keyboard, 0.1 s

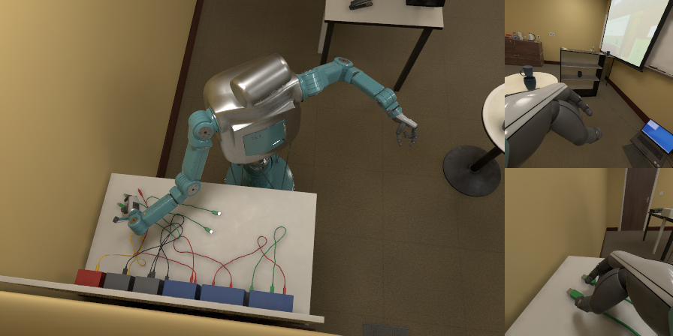R -691 1740 534, -69 71 15, 21 0 98, 18, tips 15 24 124, 15 69 125, 6 43 74. L 609 1549 740, -3 64 -76, -100 0 3, 17, tips 15 -25 124, 15 -69 125, 6 -43 74. Base. Camera 1781, -4 92 38, 100 4 0

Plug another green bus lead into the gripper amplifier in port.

R> a4 f8 w1 e1 x1
